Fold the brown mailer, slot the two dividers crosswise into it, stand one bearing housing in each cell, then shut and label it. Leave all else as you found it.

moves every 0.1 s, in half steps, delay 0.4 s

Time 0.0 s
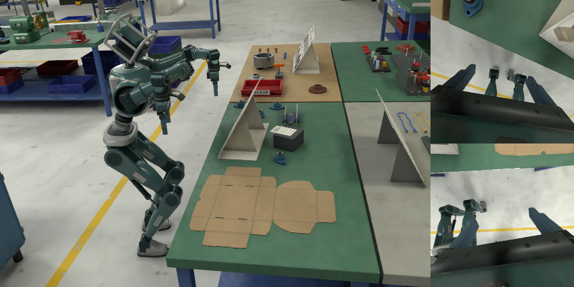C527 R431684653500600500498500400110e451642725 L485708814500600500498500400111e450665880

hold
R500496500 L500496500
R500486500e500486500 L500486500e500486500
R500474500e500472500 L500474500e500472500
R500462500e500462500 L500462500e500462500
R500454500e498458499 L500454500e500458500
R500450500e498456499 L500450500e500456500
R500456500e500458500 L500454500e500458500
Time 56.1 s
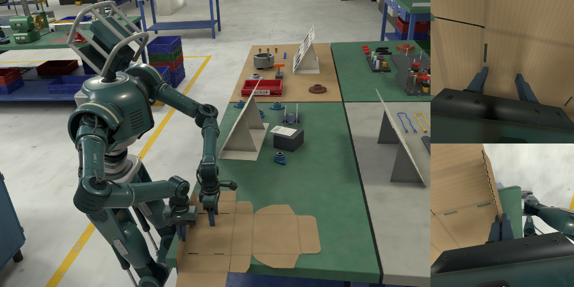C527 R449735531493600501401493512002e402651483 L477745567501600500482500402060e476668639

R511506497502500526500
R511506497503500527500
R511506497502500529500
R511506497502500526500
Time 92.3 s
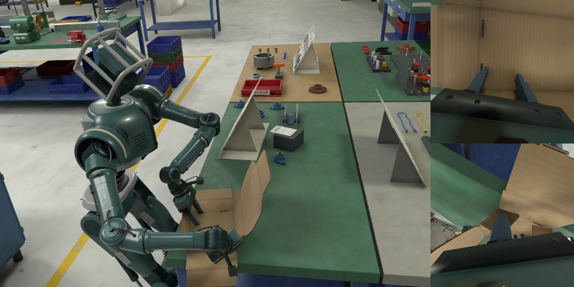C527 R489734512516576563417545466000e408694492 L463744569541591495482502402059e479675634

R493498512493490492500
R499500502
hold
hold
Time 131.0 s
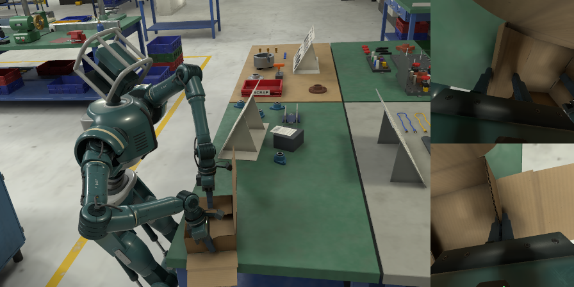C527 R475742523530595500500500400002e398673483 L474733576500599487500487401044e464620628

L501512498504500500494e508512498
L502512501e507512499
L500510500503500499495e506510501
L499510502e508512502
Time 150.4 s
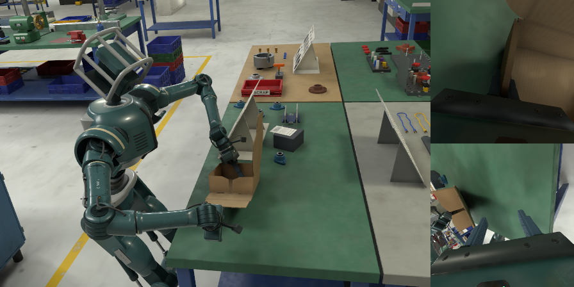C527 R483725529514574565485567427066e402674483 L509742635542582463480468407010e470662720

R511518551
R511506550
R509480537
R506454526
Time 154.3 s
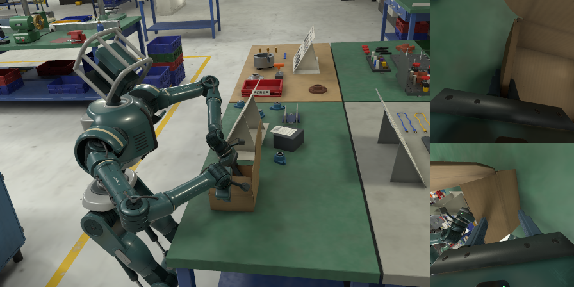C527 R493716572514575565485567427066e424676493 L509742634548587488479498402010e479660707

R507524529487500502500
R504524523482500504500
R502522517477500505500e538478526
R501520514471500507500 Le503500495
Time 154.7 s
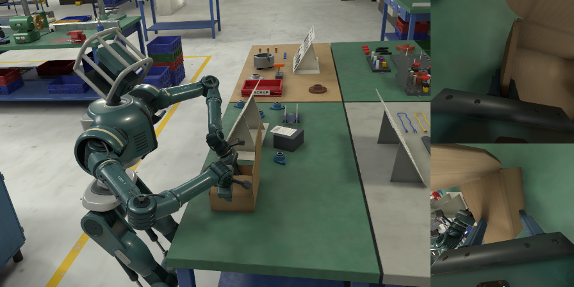C527 R494720579513577563485564425071e429677496 L509742634548587489480499402010e479660707

R500518512468500508500
R501516507469500506500
R501512503480500503500
hold
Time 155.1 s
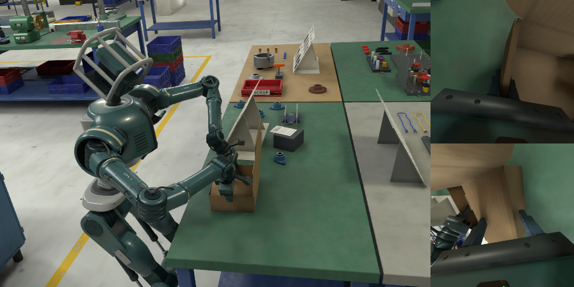C527 R495725583511586551482552416071e436675501 L509742634548587489480499402010e480660707

R500502500499500502500
hold
hold
R502510501490500501500
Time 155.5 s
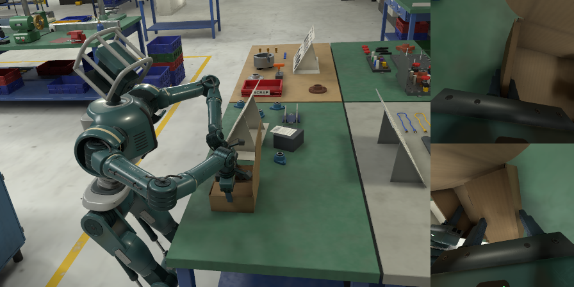C527 R495727585508593535481536409071e443671508 L509742634548587490480499402010e480659706

R502520501480500503500
R503524499477500505500
R504522497478500506493
R503520499479500505500
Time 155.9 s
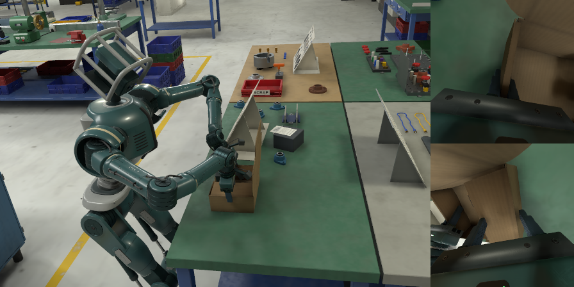C527 R495727585507594534481535408071e444671508 L509742634548587490480500402010e480659706

R503520499480500503491
R499518497482500504500
R498518499484500505495
R499518497484500505500
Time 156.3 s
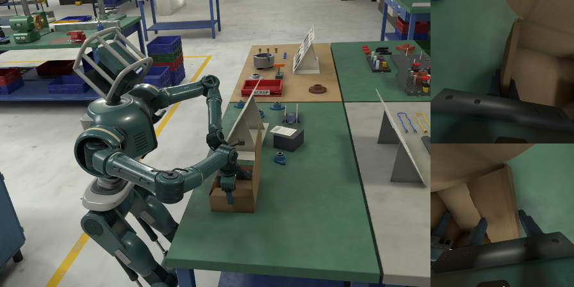C527 R495732585504598519480519404064e449669514 L509742634548587490480500402010e480659706

R499518497485500503500
R499518493487500502500
R499514490487500502494
R498512492489500503500
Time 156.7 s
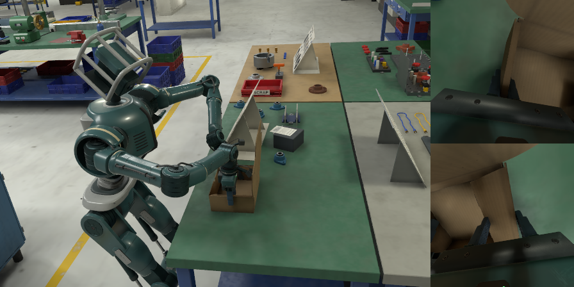C527 R495735584501600505479505402055e453668520 L509742634548587490480500402010e480659706

R497510494489500503500
R498510492492500502500
R499508490493500501494
R499508490492500502500
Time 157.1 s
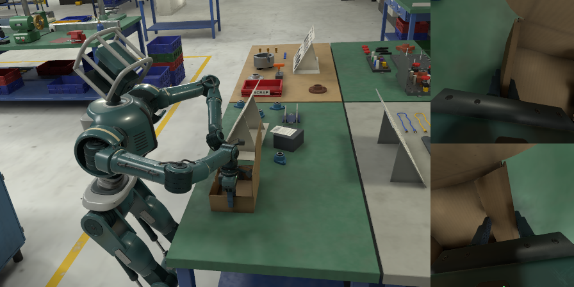C527 R495738583499600495480495402049e455668524 L509742634548587490480500402010e480659706

R499508493495500502490
R500506496500500500489
R499502497504500500490
R499500497504500500500
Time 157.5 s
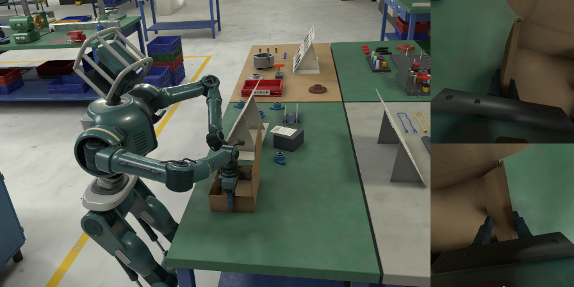C527 R494739581498599489480489403043e456668526 L509742634548587489479500402010e480659706

R497502496504500500490
R498500495504500500490
R498500495504500500490
R498500495503500499490
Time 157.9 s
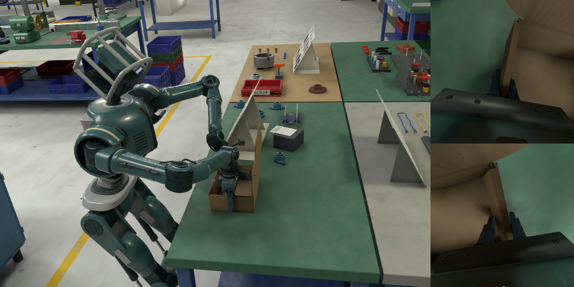C527 R494740580498599490479490403029e455668525 L509742634548587489480499402010e480659706

R498502495503500499491
R499502497503500499500 L502508501499500497500
R499502497503500499494
R501500498503500499495
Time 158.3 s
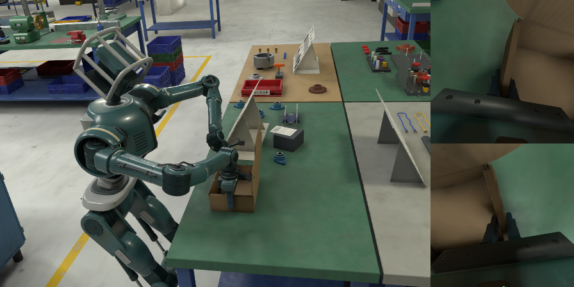C527 R494739579499600496479496402016e453668521 L509742634548587489479499402010e480659707

R500500500503500499495
hold
R503500499504500500500
hold
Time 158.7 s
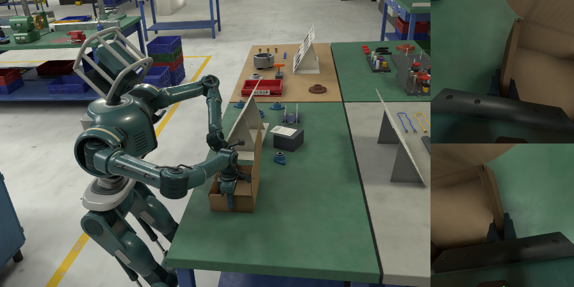C527 R493739578500600500479500402009e452669519 L509742634548587489479499402010e480659707

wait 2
R503502499499500486508
R504502497495500472500
R505506498492500464508
R504506500492498466500
R502508501493498467500
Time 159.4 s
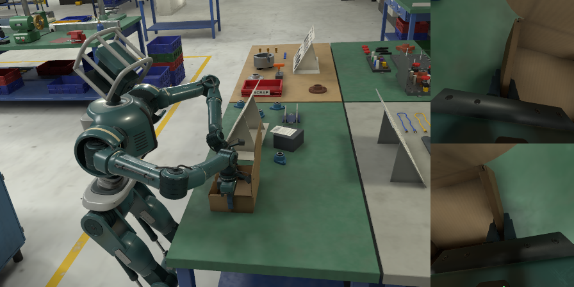C527 R494739578500600500479500402008e452669518 L509742634548587489479500402010e480659706

R502510501493498467500
R502510501493498467500
R499512502494498469500
R496518503496498482508
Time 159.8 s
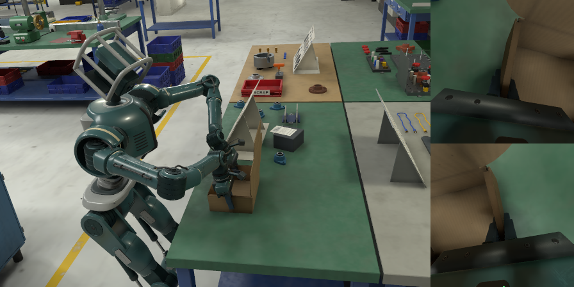C527 R495739578523597495479500402010e450668516 L509742634548587489478499403010e480659707

R495524502499498493500
R496526503
R496524503
R496522503 L504508502
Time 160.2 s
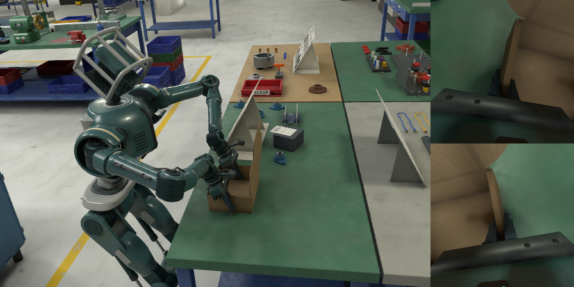C527 R496740578546588490479500402010e449669515 L509742634547587488478499403010e480659707

hold
hold
R499510502500498500514
R497500501500498500520
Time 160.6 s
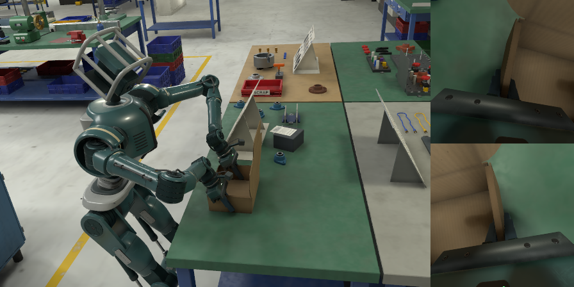C527 R495742578549586489478500402010e449671515 L509742634547587489478499402010e480659707

R492484502
R485468503499498497514
R477446505500500500500
R468430505502500505510
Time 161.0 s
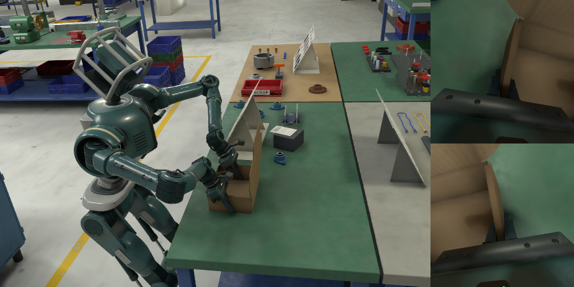C527 R495742578548587489479500402013e450671515 L509742634547587489478499402010e480659707

R462422507502500508500 L504506502
R459424505501500510507 L504504502
R458442497501500507500 L503498499
R460464494502500505506 L500494496
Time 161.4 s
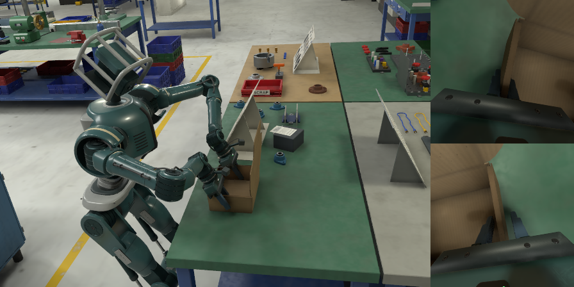C527 R491735579548587490479500402036e449667514 L509742634547587489478499402010e480659707

R459470491502500505500 L496490486
R454470488501500507512 L493490476
R441470470501500507500 L488496459
R428470453502500508500 L485500444
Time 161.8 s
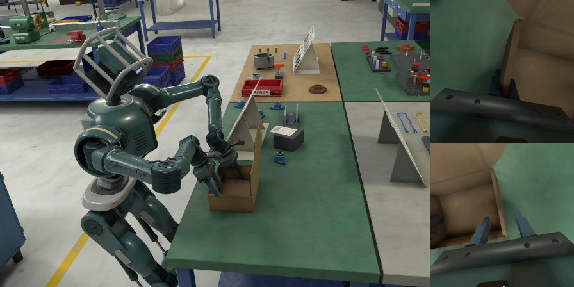C527 R482720579543590491479500402052e447659511 L509742634548587489479499402010e480659707

R423474441501500510500 L485500439
R439482448500500509500 L487502445
R472492473 L492502468
hold
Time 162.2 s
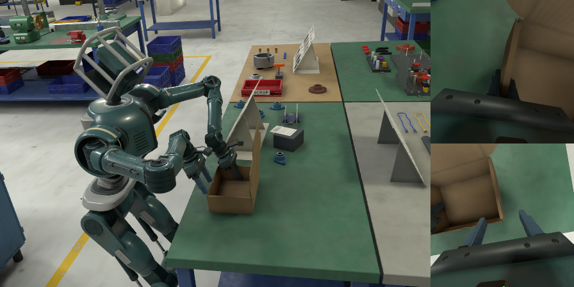C527 R472713575539592492480500402070e442655506 L508741629549587489479499402010e482659702

R500502500 L500500500
hold
hold
R500500500
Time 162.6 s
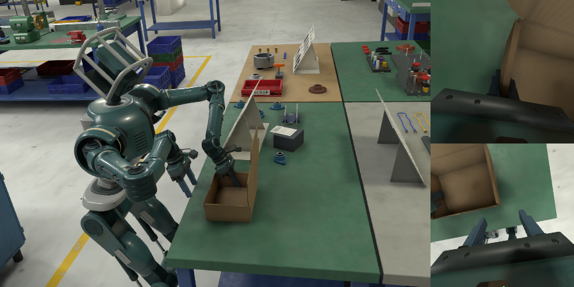C527 R459709565534594493480500402070e431653495 L505741618549587489479500402010e486661692

L497502496
L495508488
L495510488
L497506494
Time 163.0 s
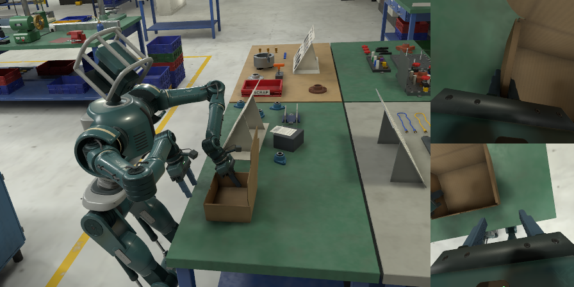C527 R459709565534594492480500402070e431653495 L505741618549587489479499402010e486661692

L498504499498500499514
L499502502498500499509
L495492504499500497517
L489478503501498498500e503482499
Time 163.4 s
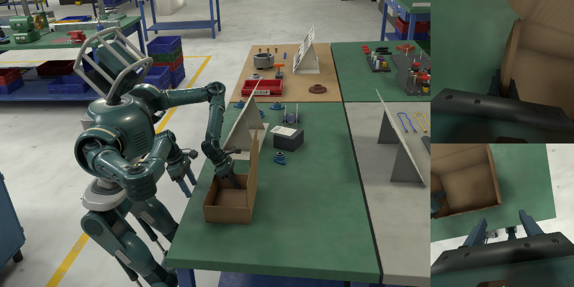C527 R459709565534594492479500402070e431653495 L504742616548587489479499402010e486662690

L482458504502498501510
L472438505503500504500
L466426511501496510500
L461422517499490515500
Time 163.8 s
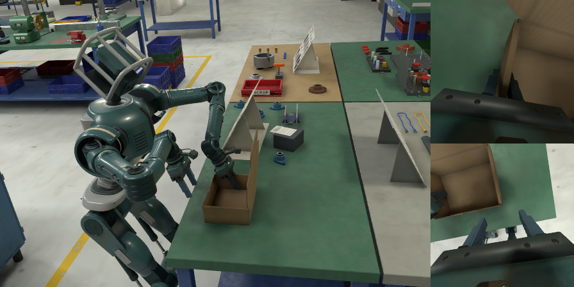C527 R459709565534594492479500402070e431653495 L503742616548587489479499402025e486662690

L460432531497482519500
L467454548495476518500
L471468557494474515500
L473474558494474515500
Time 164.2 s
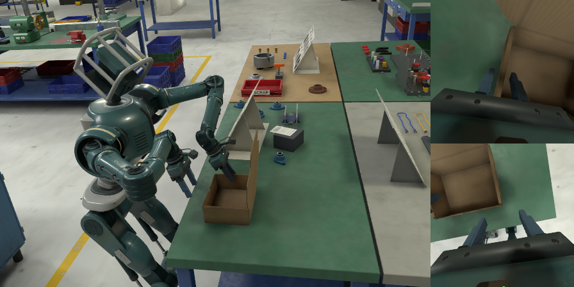C527 R459709565534594492480500402070e431653495 L498729618545589490480499402035e486654692

L472474555494474515500
L471474553495474513500
L473472554495474513500
L475472554496474516500
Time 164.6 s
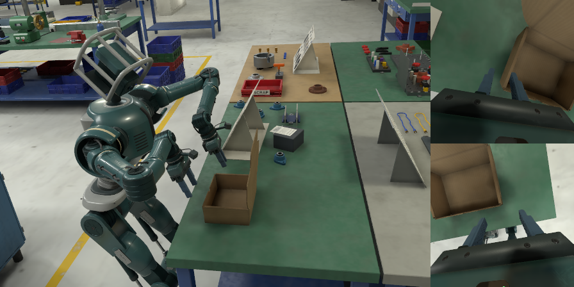C527 R459709565534594492480500402070e431653495 L490717627535593493497494400035e480648703

L478472561497472514500
L484476571498470512500
L489478578498468512500
L491480579499466513500
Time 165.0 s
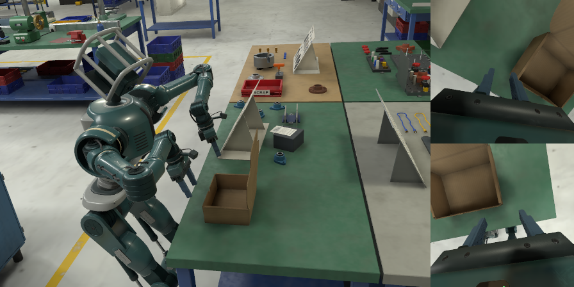C527 R459709565534594493480500402070e431653495 L484711639527596495517490402035e472647717

L492478578500466512500
L492474580500466512500
L491474582499468513500
L491476582499468513500
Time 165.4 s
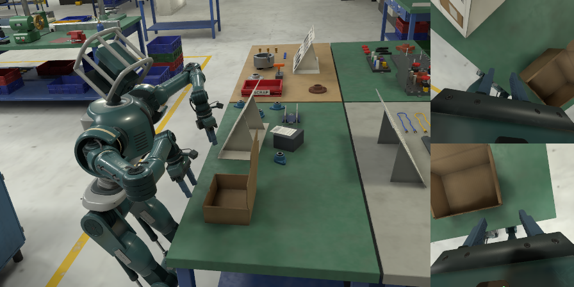C527 R459709565534594493480500402070e431653495 L480706654518598497540490409035e459650731

L491476582500466512500
L491476582500466512500
L492482564500474509500
L495492529500488504500
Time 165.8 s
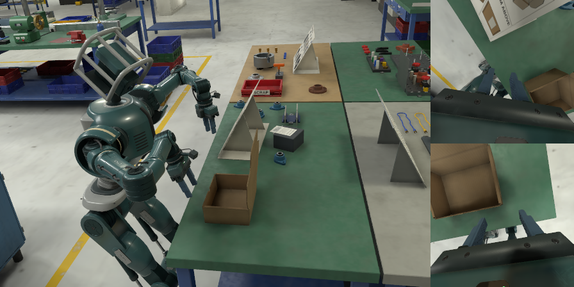C527 R459709565534594493480500402070e431653495 L478700672509600499563494422035e443655741

hold
hold
L502500501502500501500
hold
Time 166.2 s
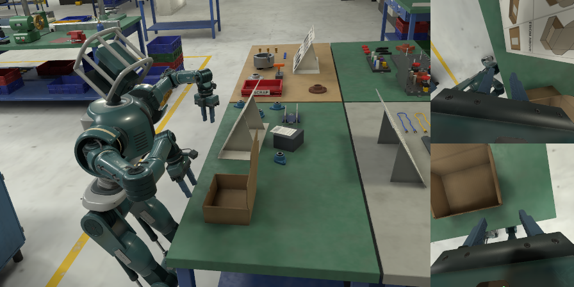C527 R459709566534594492480500402070e431653495 L476695689500600499579499439035e429660745

hold
hold
hold
B500501500
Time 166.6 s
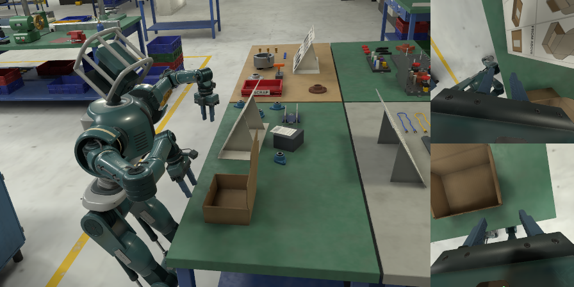C527 R459709565534594492479500402070e431653495 L476695689500600500580500440035e429660745

B499503499
B499506498
B498508497
B498510497
B497512496
B497515495
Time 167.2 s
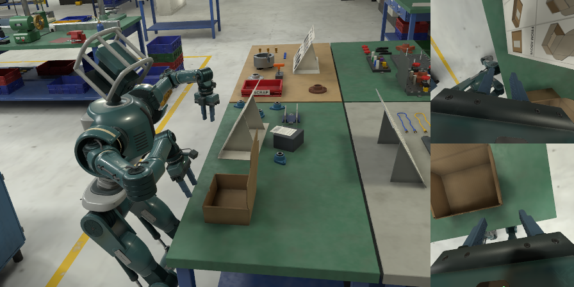C527 R459709566534594492479500402070e431653496 L476695690499600500580500440035e430660746

B497517495
B496519494
B496521493
B496522492
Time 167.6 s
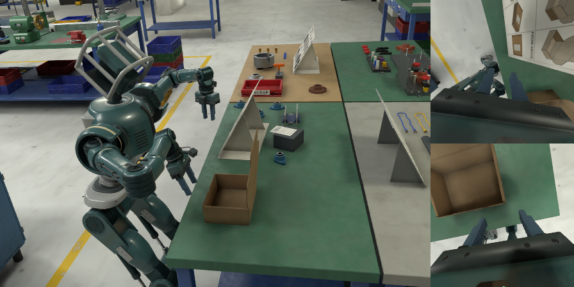C527 R459709570534594492478500402070e430653500 L477695693499600500579500439035e431660750

B495524492
B494526492
B494528491
B494530490
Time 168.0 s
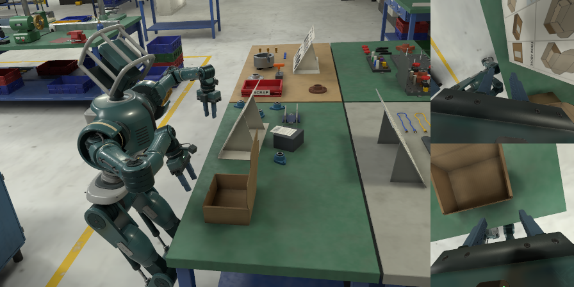C527 R458709577534594491477500403070e428653508 L478695700500600500578500438035e434660757

B494531490
B494532490
B493533489
B493535488
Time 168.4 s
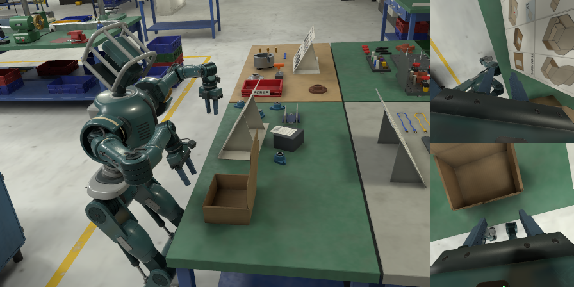C527 R458709586534594491474500403070e425653518 L481695709500600500576500436035e438660768

B493536488
B493537488
B492538488
B492539487
